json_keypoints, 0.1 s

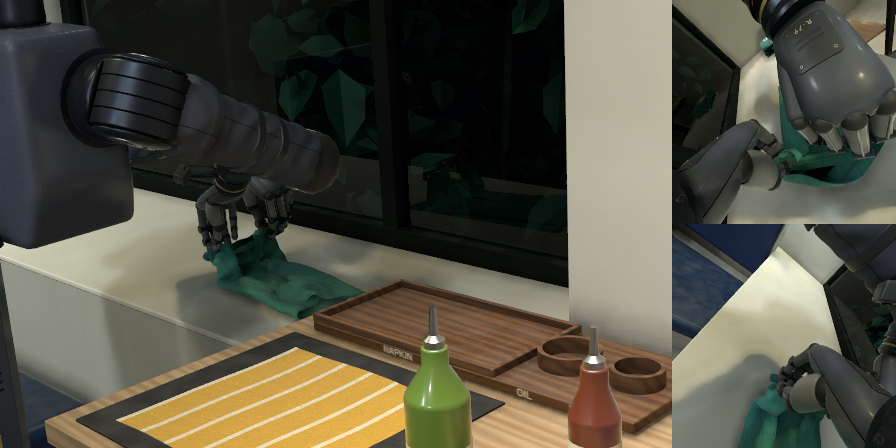R 493 200 72, 1 2 -100, 25 97 2, 0, tips 16 48 120, 21 59 125, 3 55 124, -13 52 122, -28 54 109. L 610 194 71, 0 1 -100, -4 100 1, 0, tips 15 -46 121, 16 -59 125, 3 -53 123, -13 -51 122, -28 -53 109. Base. Camera -716 -1346 652, 67 69 -27, 70 -71 -7
{"right": {"points": [492.1, 198.0, 191.9, 490.6, 190.3, 71.7, 495.5, 209.6, 72.1], "thumb": [15.9, 48.1, 120.2], "index": [20.8, 59.1, 125.2], "middle": [3.4, 55.4, 124.4], "ring": [-12.6, 52.0, 121.8], "little": [-27.6, 54.2, 109.4]}, "left": {"points": [610.5, 193.1, 190.8, 610.0, 203.7, 70.8, 610.8, 183.7, 70.7], "thumb": [14.6, -45.8, 121.2], "index": [15.7, -59.0, 125.2], "middle": [2.9, -53.3, 123.3], "ring": [-12.6, -50.9, 121.8], "little": [-27.9, -52.8, 109.2]}, "base": [0.0, 0.0, 0.000]}

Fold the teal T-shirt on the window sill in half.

{"right": {"points": [490.3, 184.3, 201.7, 488.7, 176.9, 81.5, 493.7, 196.3, 81.9], "thumb": [19.0, 68.4, 108.8], "index": [19.8, 39.9, 117.1], "middle": [4.2, 47.9, 120.9], "little": [-27.5, 54.1, 109.4]}, "left": {"points": [609.1, 180.6, 201.6, 608.5, 191.3, 81.6, 609.4, 171.3, 81.5], "thumb": [19.3, -70.5, 107.5], "index": [19.7, -38.0, 117.2], "middle": [4.1, -47.6, 120.6], "ring": [-12.6, -50.8, 121.8], "little": [-27.9, -52.7, 109.2]}}
